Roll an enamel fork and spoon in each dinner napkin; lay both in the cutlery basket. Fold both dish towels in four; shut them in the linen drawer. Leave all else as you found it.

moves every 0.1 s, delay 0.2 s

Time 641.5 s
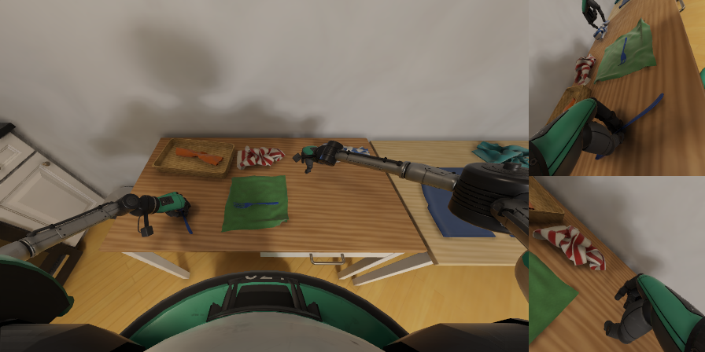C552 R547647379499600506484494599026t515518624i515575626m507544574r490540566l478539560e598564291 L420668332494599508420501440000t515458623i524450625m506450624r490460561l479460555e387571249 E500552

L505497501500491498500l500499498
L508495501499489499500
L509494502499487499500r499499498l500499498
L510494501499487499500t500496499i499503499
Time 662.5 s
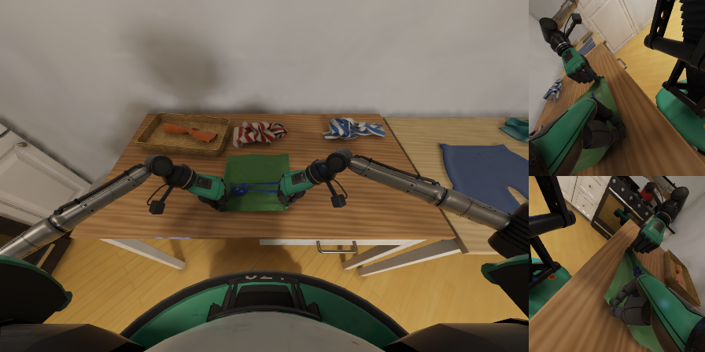C555 R524634320500600500400500498000t515545624i516559625m507544574r490540566l479539560e611571271 L465634315500600500400500499000t519455625i522441627m506456568r491460560l479460555e392576252 E500552

Rm500500497r500500497
Rm500500497r500500497l500500498 Lm500499498r500499498l500499498
Rm500500497r500500497l500500498 Li495515493m500499498
Rm500500497l500500498 Lt505484494r500499499
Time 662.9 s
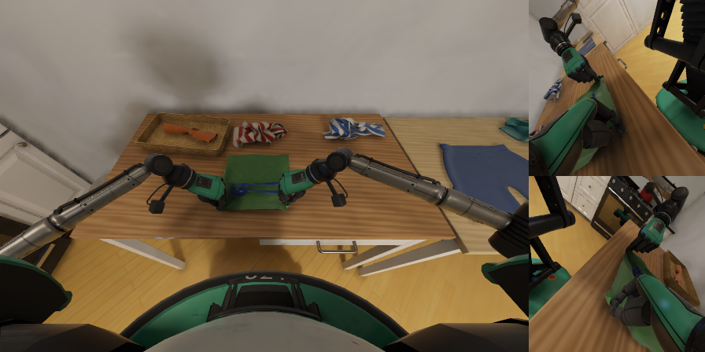C555 R524634320500600500400500498000t516545624i517557625m507544570r490540562l479539556e611571271 L465634315500600500400500499000t512452624i524448625m506456565r490459557l479459552e392576252 E500552

Rm500500497r500501497l500501498 Lr500498500
Rm500500497l500501498 Li502517493
Rm500500497r500501498l500501498
Rm500501498r500501498
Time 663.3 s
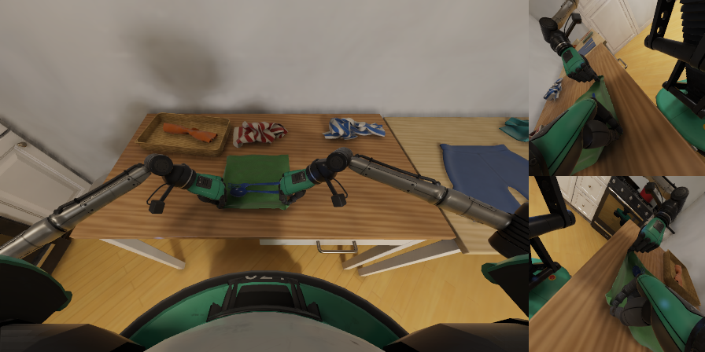C555 R524634320500600500400500498000t516545624i517557625m507544566r490540559l479540554e611571271 L465634315500600500400500499000t505452623i516447625m506453564r490458556l478458551e392576252 E500552

Rm500501498l500501499
R501498502498500500500r500501499l500501499 L499498502499500500500
R502496506495500500500r500502499 L498494506496500500500
R502494510494500500500 L498492510493499500500
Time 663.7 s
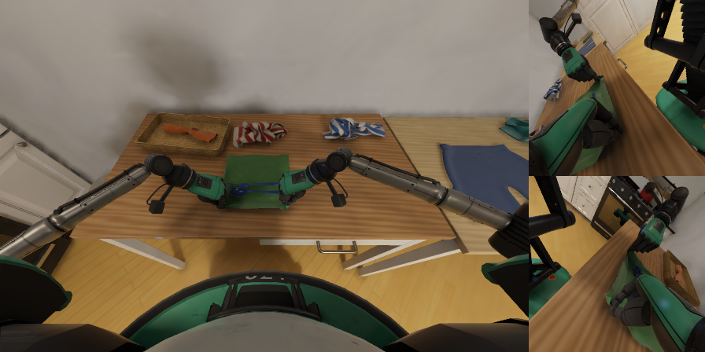C555 R524634320500600500400500498000t516545624i517557625m507545563r490541556l478541551e611571271 L465634315500600500400500499000t506452623i517448625m506453564r490456556l478458551e392576252 E500552

R501494512493500500500 L498492512492500500500
R501494512492500500500 L498492512492500500500
R500493511492500500500 L498492512492500500500
R501493511492500499500 L498493512492500500500
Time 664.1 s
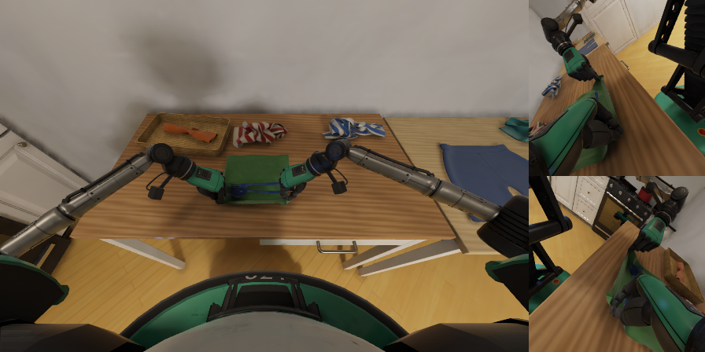C555 R524631324500600491400500498000t516545624i517558625m507545562r490543556l478542551e609571274 L464631319500600491400500499000t506452623i517448625m506453564r490456556l478458551e394577256 E500552

R501494511492500499500 L498493513492500500500
R501495512491500500500 L499494513492500500500
R501497512491500500500 L500495514492500501500
R501497513492500500500 L500496514491500501500
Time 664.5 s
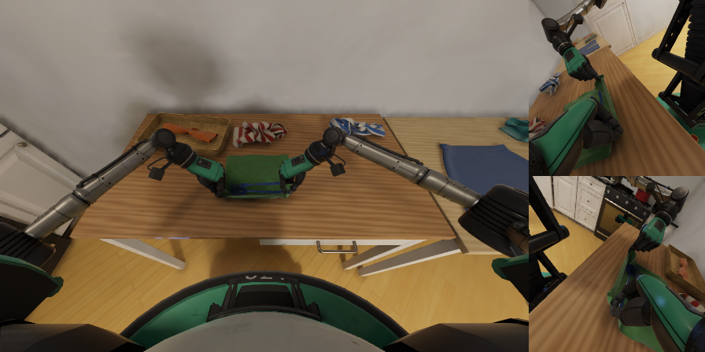C555 R524629328500598479400500498000t516545624i517558625m507545562r490543556l478542551e604571280 L464628324501598479400501499000t506452623i517448625m506453564r490456556l478458551e399578263 E500552

R501498513492500499500 L499497515491500501500
R501499513492500499500 L499499515492500500500
R500501512491500500500 L499500514492500500500
R500503512491500500500 L500502514492500500500
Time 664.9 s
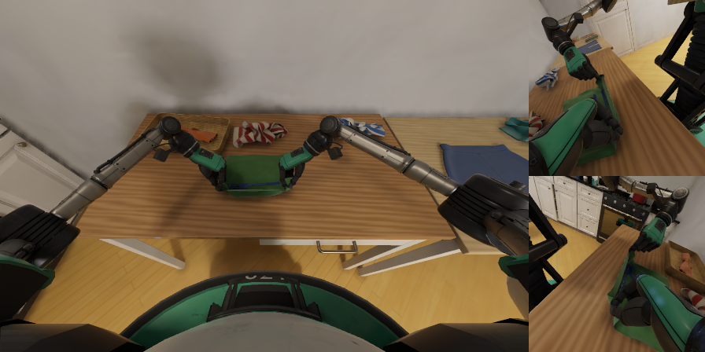C555 R524628333501595467400500498000t516545624i517558625m507545562r490543556l478542551e598571285 L464626329500594467400500499000t506452623i517448625m506453564r490456556l478458551e405578271 E500552

R501504512492500499500 L500503514492500501500
R501505512492499499500 L500505514492500501500
R500506512492499500500 L499506513492500500500
R500507512492500500500 L499507513492500500500
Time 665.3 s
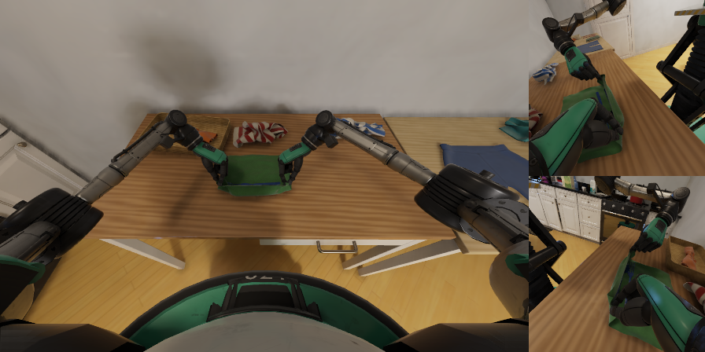C555 R524629337501590456400500498000t516545624i517558625m507545562r490543556l478542551e590571290 L464627335501590456400500498000t506452623i517448625m506453564r490456556l478458551e412578279 E500552

R500506511492500499500 L499507512492500500500
R501506511492500499500 L500507512492500501500
R501506511494500500500 L500507512494500501500
R501506508496500500500 L500506511496501501500
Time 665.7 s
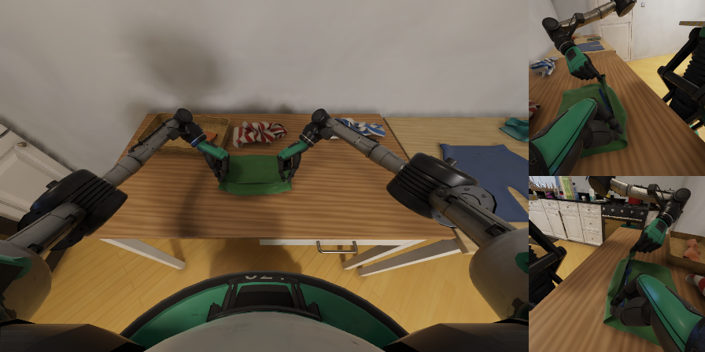C555 R524631341501584445400500498000t516545624i517558625m507545562r490543556l478542551e577570296 L464630339502584445400501498000t506453623i517448625m506453564r490456556l478458551e422575288 E500552

R501504505498500499500 L499506508497501500500
R501502503499500499500 L499503505498500500500
L499501502
L499500500500500501500
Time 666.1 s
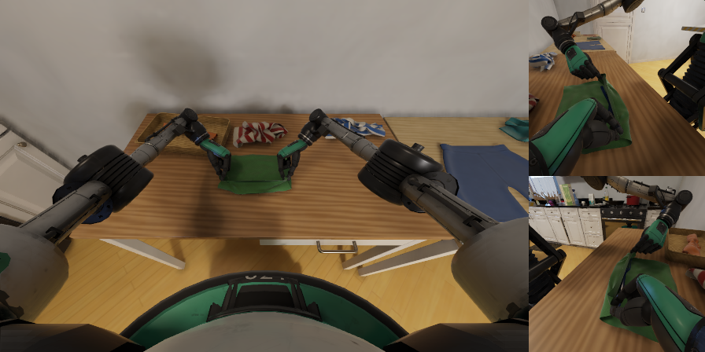C555 R524633344501580440400500499000t516545624i517558625m507545562r490543556l478542551e563566300 L464632343501580440400501499000t506453623i517448625m506453564r490456556l478458551e435569297 E500552

hold
hold
R501500499 L500500499
R502500497 L501500497 B502501500
R505500494 L502500494 B505503500
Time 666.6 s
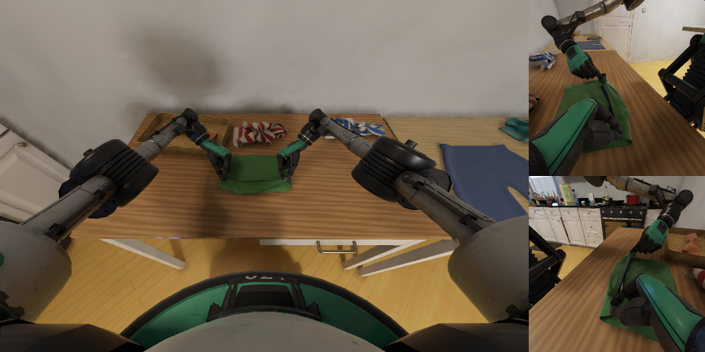C555 R524633345501580440400500499000t516545624i517558625m507545562r490543556l478542551e559565301 L464632343501580440400500499000t506453623i517448625m506453564r490456556l478458551e438567298 E500552

R506500492 L504500493 B508504501
R507500490 L505501491 B510505501
R508500488 L506501489 B512506502
R509500486 L507500487 B513507501
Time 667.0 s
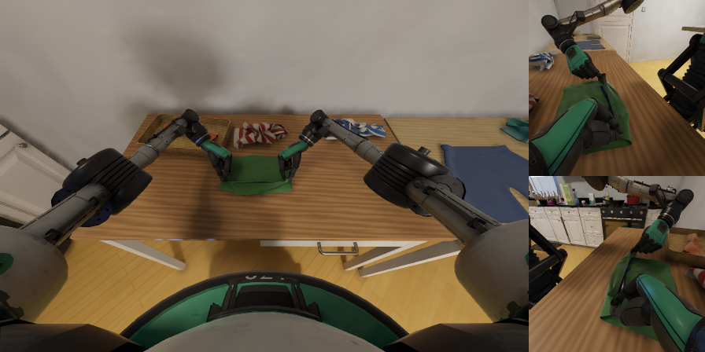C555 R525633343501581441400500498000t516545624i517558625m507545562r490543556l478542551e567568300 L465632342501580440400500499000t506453623i517448625m506453564r490456556l478458551e434570296 E500552

R509500486e525504490 L507500486 B513507502
R509500486e524502490 L508500486500501500500 B513507501
R509500486499501500500 L508500487 B513507502
R508500487 L507500488 B512506501
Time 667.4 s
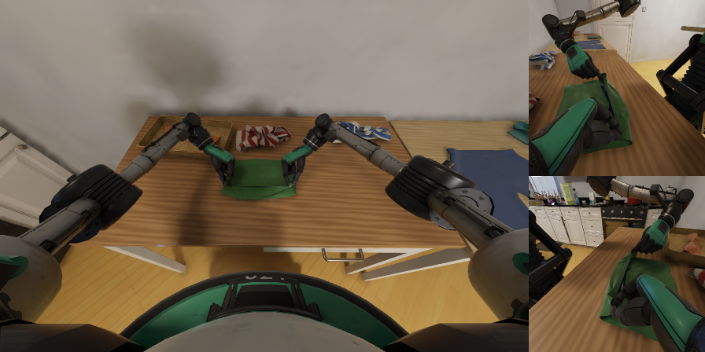C555 R529633338501581441400500498000t516545624i517558625m507545562r490543556l478542551e578571295 L468632337500580440400500499000t506453623i517448625m506453564r490456556l478458551e428576290 E500552

R507499490 L505500490 B510505501
R505499491 L503499492 B507504500
R504499494 L502499494 B505503501
R502499496
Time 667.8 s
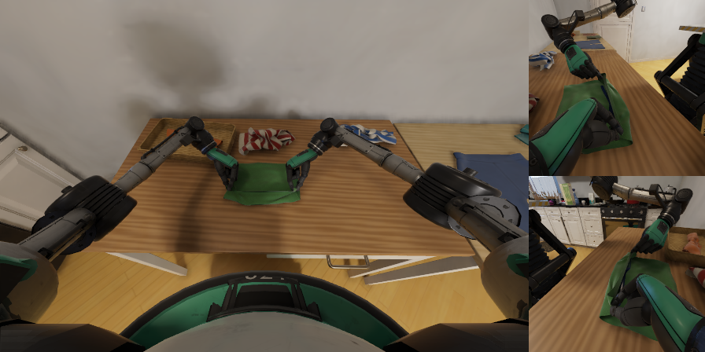C555 R532633333501580440400500499000t516545624i517558625m507545562r490543556l478542551e586572291 L471633332500580440400500500000t506453623i517448625m506453564r490456556l478458551e425579286 E500552

hold
hold
hold
R500501503498500500500 L500501503498500500500
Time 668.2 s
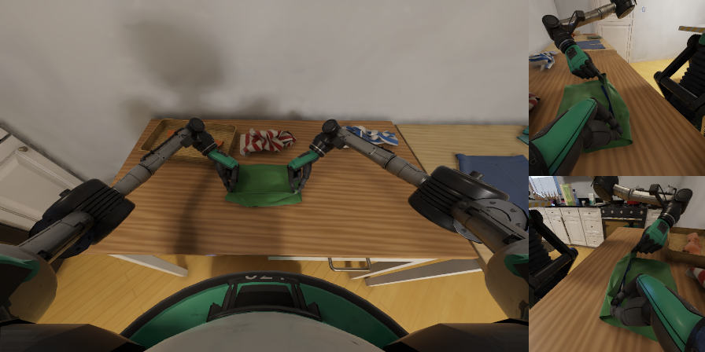C555 R532633332501580440400500499000t516545624i517558625m507545562r490543556l478542551e587573290 L472632331500580440400500500000t506453623i517448625m506453564r490456556l478458551e425579285 E500552

R501502506497500500500 L500503506497500500500
R501503508496500500500 L500503508496500500500
R502503508496500500500 L500503507496500500500
R501503508495500500500 L499503507496500500500
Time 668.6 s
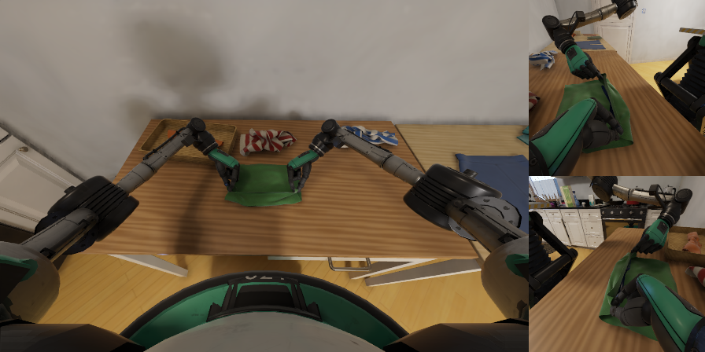C555 R532634333500579438400500499000t516545624i517558625m507545562r490543556l478542551e585573292 L472633333500579438400500500000t506453623i517448625m506453564r490456556l478458551e427578288 E500552

R501503507496500500500 L499504507496500500500
R501504505 L499505506
R502505504 L499506505
R501506505 L499506505
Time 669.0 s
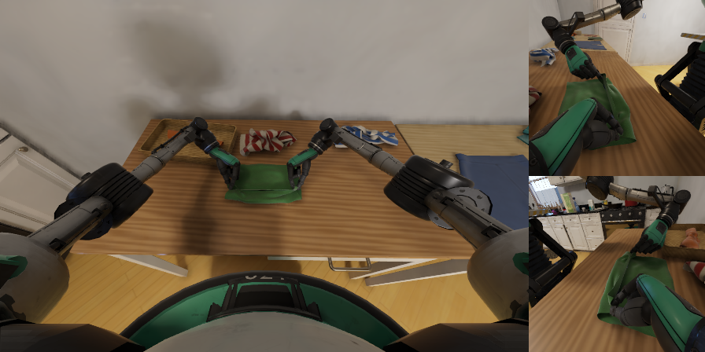C555 R533635336500575433400499500000t516545624i517558625m507545562r490543556l478542551e575571296 L472634335501575433400501499000t506453623i517448625m506453564r490456556l478458551e435575293 E500552

R501505504 L500505505
R501503502 L499503503
hold
hold
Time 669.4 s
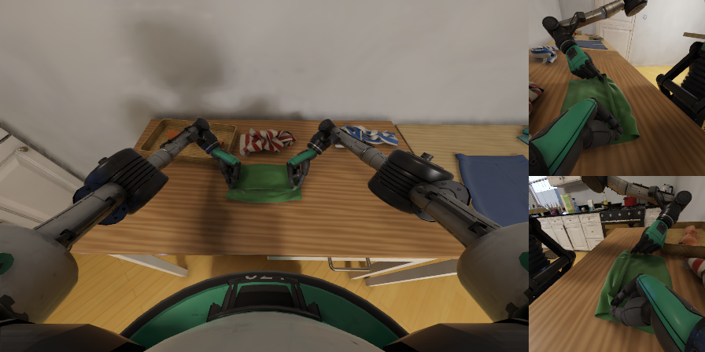C555 R533637338500574433400499500000t515545624i517558625m507545562r490543556l478542551e568570298 L472637337501574433400501499000t506453623i517448625m506453564r490456556l478458551e443569297 E500552

hold
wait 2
Rt501512495i502487495m500500501r499500501l500500501 Lt510486496i501512495m501502500r500501500l500500501
Rt500496499i500499498m500500504r500499504l501498502 Lt509503501i499498499m501502503r500501502l501502502
Rt500478501i499513500m499499509r500497509l500499504 Lt508519502i498482501m501503507r500501505l501502505
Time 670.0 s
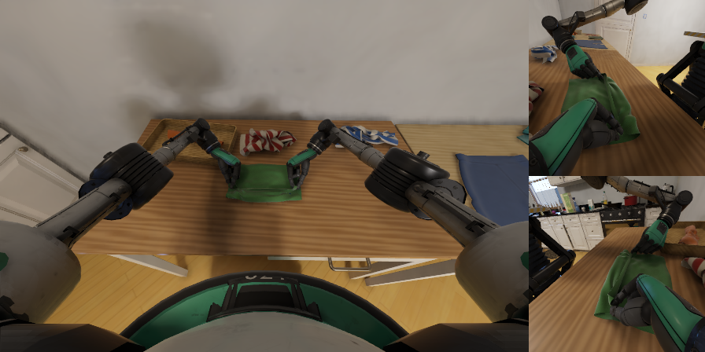C555 R533637338500574433400500499000t515545624i517558625m507545562r490543556l478542551e567569299 L472637338501574433400501500000t506453623i517448625m506453564r490456556l478458551e445568298 E500552

Rt499473500i498518500m499499506r500499506l501498505 Lt506529501i498476500m500504508r500502506l501502507
Rt500476501i499518501m500500504r500499503 Lt508529499i498476500m500501507l500501506
Rt500488499i499509500m500500502r500500502l500500502 L501500500t503516499i500489500m500500504r500500502
Rt500496500i500502500m500500504l500500502 Lt502505499i500497500r500500502l500500502
